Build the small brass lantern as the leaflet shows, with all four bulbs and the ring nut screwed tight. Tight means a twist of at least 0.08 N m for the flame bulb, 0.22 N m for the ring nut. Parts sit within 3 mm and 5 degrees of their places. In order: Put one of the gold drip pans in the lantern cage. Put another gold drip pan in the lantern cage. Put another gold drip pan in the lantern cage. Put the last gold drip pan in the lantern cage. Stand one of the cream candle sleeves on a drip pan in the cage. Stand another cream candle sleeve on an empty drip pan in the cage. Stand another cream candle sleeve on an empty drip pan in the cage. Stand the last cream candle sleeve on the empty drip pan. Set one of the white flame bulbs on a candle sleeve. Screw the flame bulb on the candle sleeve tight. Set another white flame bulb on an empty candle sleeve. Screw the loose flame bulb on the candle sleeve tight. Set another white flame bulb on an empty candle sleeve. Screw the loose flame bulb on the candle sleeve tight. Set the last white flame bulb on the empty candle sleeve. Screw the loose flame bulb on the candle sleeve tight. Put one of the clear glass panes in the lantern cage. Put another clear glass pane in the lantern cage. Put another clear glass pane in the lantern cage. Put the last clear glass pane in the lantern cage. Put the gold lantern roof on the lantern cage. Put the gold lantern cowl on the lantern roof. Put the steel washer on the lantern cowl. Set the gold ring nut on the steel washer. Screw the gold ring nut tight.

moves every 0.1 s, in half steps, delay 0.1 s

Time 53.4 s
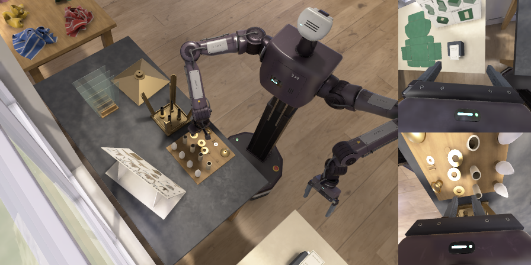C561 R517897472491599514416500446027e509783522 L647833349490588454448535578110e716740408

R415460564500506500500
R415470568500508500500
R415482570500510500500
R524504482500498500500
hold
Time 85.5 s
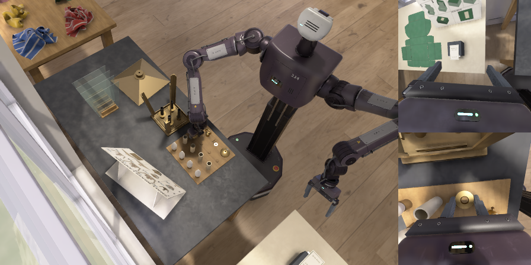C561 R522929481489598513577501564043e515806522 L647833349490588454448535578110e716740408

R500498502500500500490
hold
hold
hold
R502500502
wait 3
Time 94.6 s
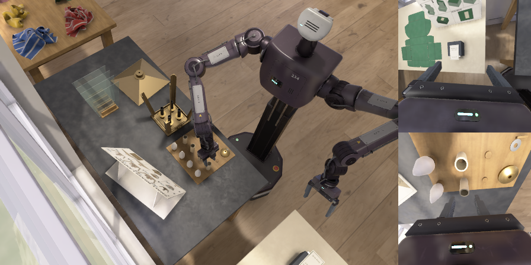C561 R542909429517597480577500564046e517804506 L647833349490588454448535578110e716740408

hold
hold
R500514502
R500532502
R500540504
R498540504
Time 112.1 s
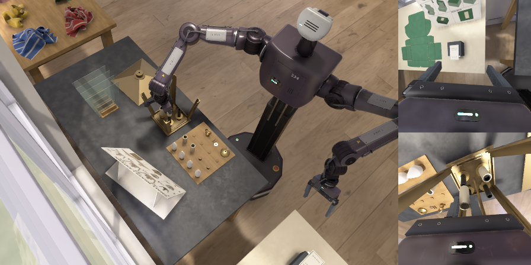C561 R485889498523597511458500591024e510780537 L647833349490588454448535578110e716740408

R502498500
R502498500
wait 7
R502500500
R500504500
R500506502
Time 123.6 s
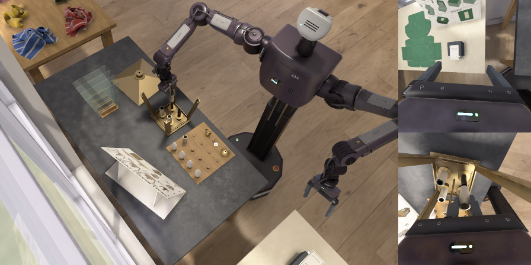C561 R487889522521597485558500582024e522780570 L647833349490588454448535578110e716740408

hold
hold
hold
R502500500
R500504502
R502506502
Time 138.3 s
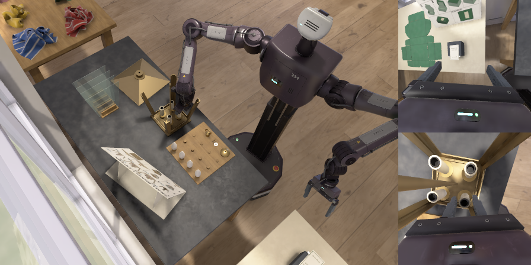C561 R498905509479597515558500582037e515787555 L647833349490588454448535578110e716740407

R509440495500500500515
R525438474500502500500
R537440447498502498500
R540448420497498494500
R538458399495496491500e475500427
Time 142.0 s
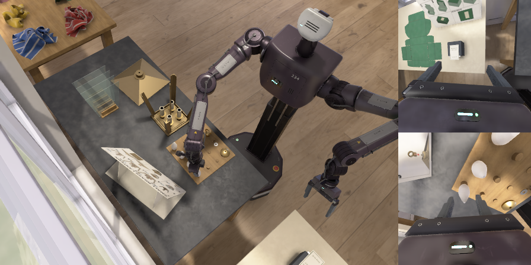C561 R527912417518598495526499597052e532805481 L647833349490588454448535578110e716740408

R502538502
R500524504
R499512506498500500460
R502506504498500500460
R501502506500500502460
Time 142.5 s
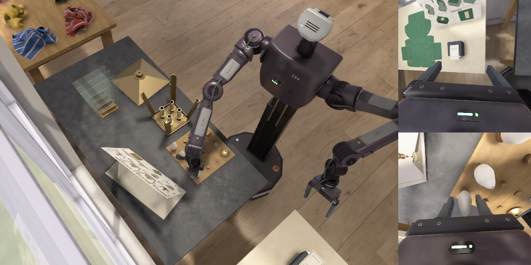C561 R526920416519598495526500597052e538810478 L647833348490588454448535578110e716740408

hold
R501496506500500500460
R500496504500502500468
hold
hold
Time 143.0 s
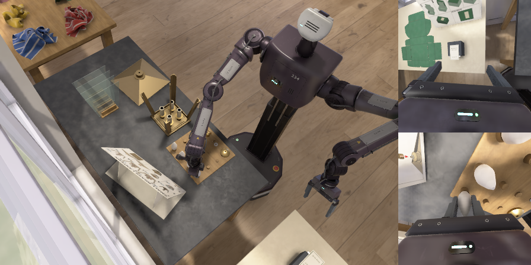C561 R526920416518598495527500596031e538810478 L647833348490588454448535578110e716740408

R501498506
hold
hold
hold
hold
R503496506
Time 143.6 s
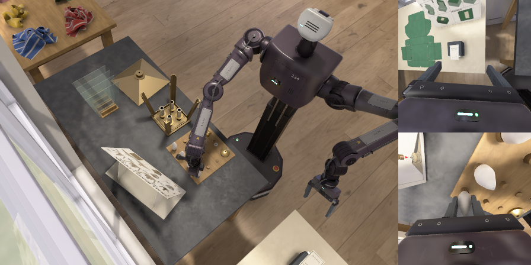C561 R526920416518598495527500596031e538810478 L647833348490588454448535578110e716740408

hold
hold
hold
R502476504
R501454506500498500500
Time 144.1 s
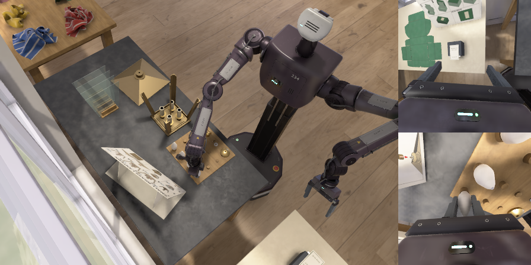C561 R527918416518598495527500596031e536808479 L647833348490588454448535578110e716740408

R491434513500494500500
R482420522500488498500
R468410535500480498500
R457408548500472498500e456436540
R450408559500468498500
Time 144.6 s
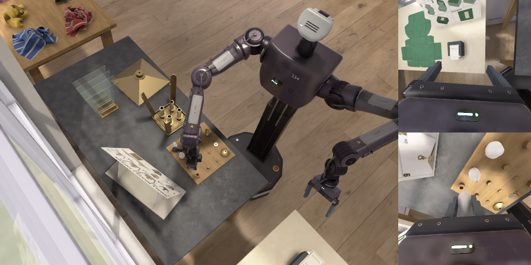C561 R520896423518598497512500599031e521794490 L647833349490588454448535578110e716740408

R449412567500468500500
R451418571500468500500
R450422575502470498500e477442546
R448426579502470500500e481434544
R447430583500472500500e487432549
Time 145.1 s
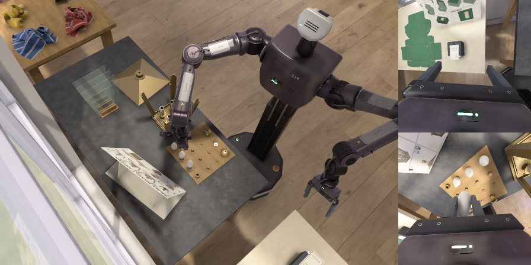C561 R505874442518598503481500598031e512777507 L647833349490588454448535578110e716740408

R449438589500474498500e491444551
R448446593502474500500e492462558
R446458597502476500500e496472556
R444470601500476500500
R445486603500476500500
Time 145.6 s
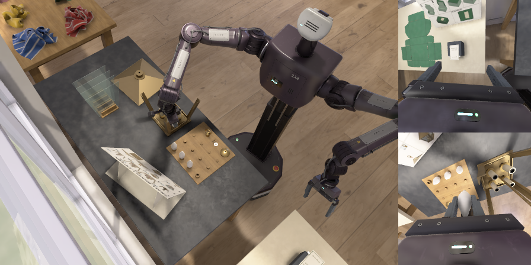C561 R490860468517598507458501591031e510766525 L647833349490588454448535578110e716741408

R447502605502476500500
R451522606502474500500
R456536600500474500500
R464552597500472500500
R473562592500472502500
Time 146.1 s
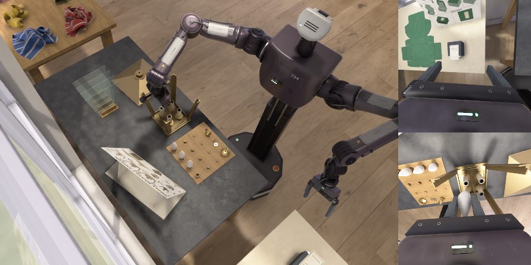C561 R476868496515598512437501577031e510769539 L647833349490588454448535578110e716740408

R482570581500474502500
R489572565500476500500e499534512
R496566544500484500500e500540502
R500556524500492502500e496538498
R501540508500496502500e497526490
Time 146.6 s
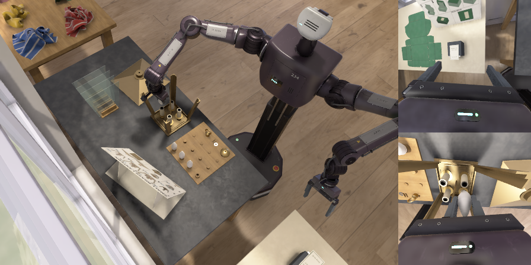C561 R473887512513598515424500564031e511778543 L647833349490588454448535578110e716740408

R502522502e495516487
R504508500
R504500500
hold
hold
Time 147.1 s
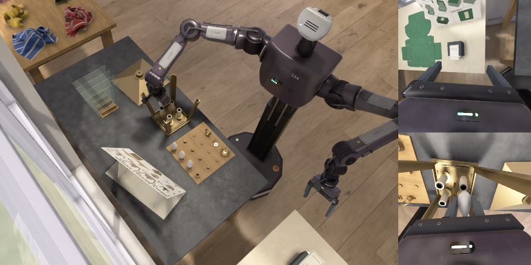C561 R473890512512598514423500564031e511780543 L647833349490588454448535578110e716740408

hold
hold
R502498498
R502500496
hold
R504498500
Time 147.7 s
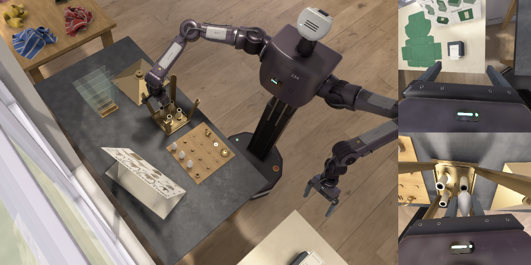C561 R473891511512598515423500564031e510780542 L647833349490588454448535578110e716740408

hold
hold
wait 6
R502502500
R502504500
R502506500
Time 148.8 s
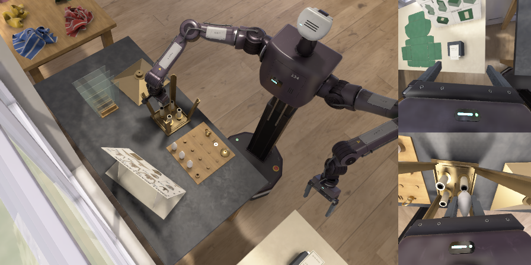C561 R473891511512598515423500564031e510780542 L647833349490588454448535578110e716740408

R502508500
R502508500
R502508502
R502508502
R504508502
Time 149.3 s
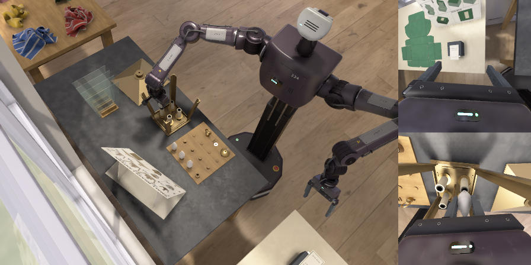C561 R473894511512598515423500564031e510782541 L647833349490588454448535578110e716740408

R504508500
R502508500
R502508500
R502508500
R502504500
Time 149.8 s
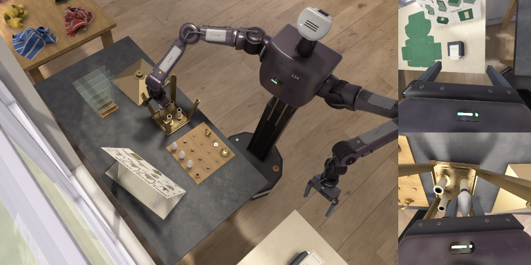C561 R473896511512598515423500564031e510783539 L647833349490588454448535578110e716740408

R502498500
hold
hold
hold
hold
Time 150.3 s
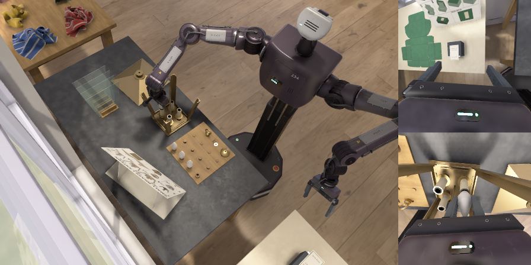C561 R473896511512598515423500564031e510783540 L647833349490588454448535578110e716740408

hold
R502498500500538500505
R502498500500576500500
R502498500500598500500
R502498500500610500500
R502498500500612500500
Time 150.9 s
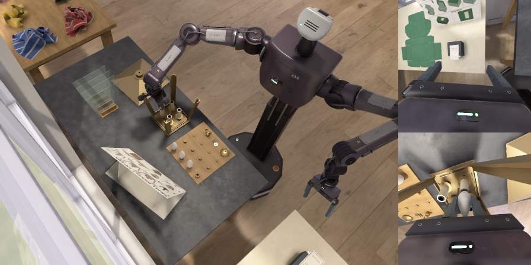C561 R473896511518598505473500596031e511786544 L647833349490588454448535578110e716740408

R502498500500614502500
R502498500500614500500
R502498500500610500500
R502498500500590500500
R502498500500566500514
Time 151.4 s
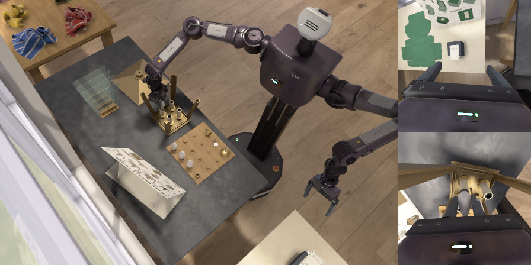C561 R473897511513598486571500570031e516786557 L647833349490588454448535578110e716740408

R502498500500540500509
R502498500500512500500
R502498500500470500500e488500479
R502498500500430500500
R502498500500404500500
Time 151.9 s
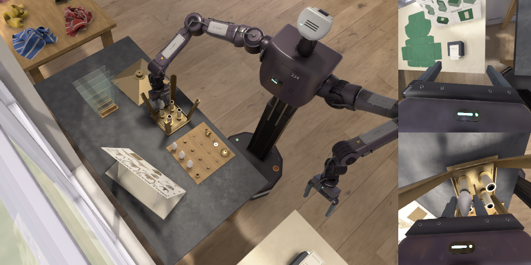C561 R473897511512598485576500565040e515786556 L647833349490588454448535578110e716740408

R504498502500390500500
R504498500500386500500
R504498502500384500500e485492444
R502498502500384502500
R502496502500390502500
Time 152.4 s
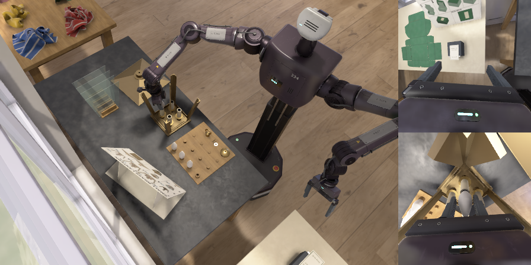C561 R473897511519598503479501598040e511785543 L647833349490588454448535578110e716740408

R504498502502410500500
R502498500500434500487
R502498500500460500500
R502498502500488500500
R502500502500530500500
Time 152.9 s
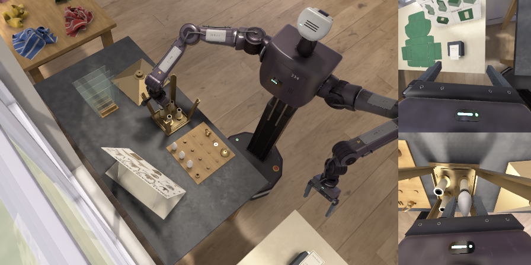C561 R473896511512598514424500565040e510783540 L647833349490588454448535578110e716740408

R502500502500570500500
R504500500500596500500
R504500500500610500500
R504500500500616500500
R504500500500616500495e512500539
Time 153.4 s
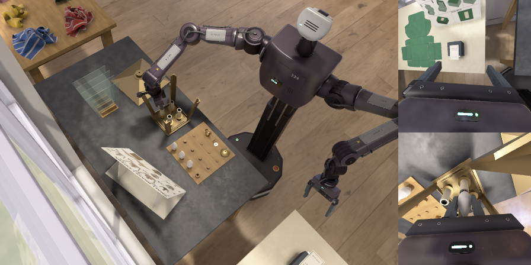C561 R473897511519598501494500600031e512787546 L647833349490588454448535578110e716740408

R504500500500614500500
R504500500500610500500
R504500498500590500500
R502498498500564500515
R502498498500538500509
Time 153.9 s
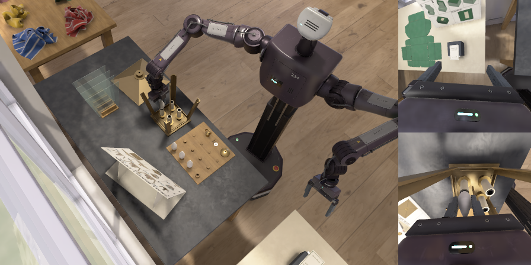C561 R473897511511598485580500560031e516786558 L647833349490588454448535578110e716740408

hold
R502498498500470500500
R504500502500430500500
R504498502500404500500
R502498500500390500500e480498440
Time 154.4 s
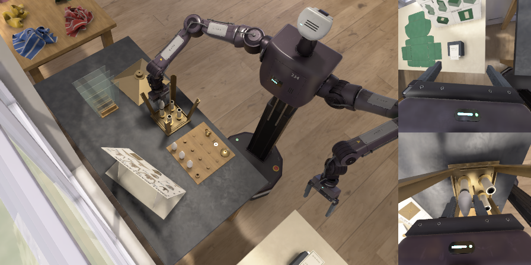C561 R473897511515598488563500578040e514787553 L647833349490588454448535578110e716740408

R502498500500386500500
R502496502500386500500
R504498502500386500500
R502498500500388502500
R502498502500408502500
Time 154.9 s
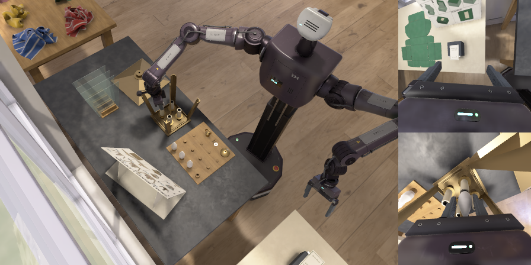C561 R473897511517598508459500591040e511785541 L647833349490588454448535578110e716740408

R502498502500436500488
R504498502500462500500
hold
R502500502500530500500
R502500500500572500500
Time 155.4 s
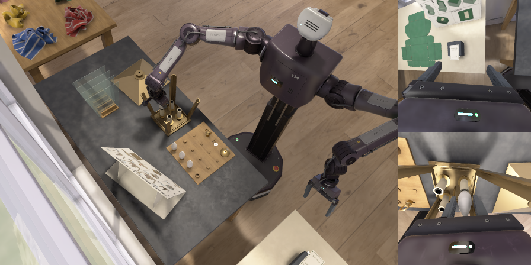C561 R473897511513598514427500568039e510784540 L647833349490588454448535578110e716740408

R504500500500596500500
R504500500500608500500
R504500500500614500495
R504500500500616500500
R504500500500614500500e514498544
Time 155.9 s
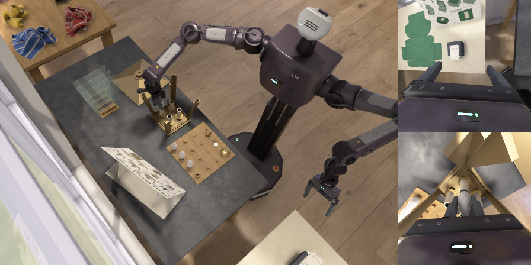C561 R473897511518598497517500599031e513787549 L647833349490588454448535578110e716740408

R502500500500610500500
R502500500500590500500
R502498500500564500514
R502498498500540500509
R502498498500520500500
